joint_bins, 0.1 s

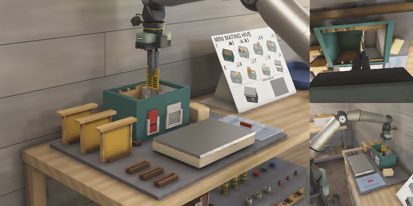R joints 80 45 -12 59 9 77 -1, 82 -651 203, 0 1 -100, -100 -1 0, 2. Torso joints 530. Base. Camera 1129 364 554, -69 -66 -30, -70 72 3

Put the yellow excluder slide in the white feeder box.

128 129 128 129 128 126 127 0 128 128 128 128
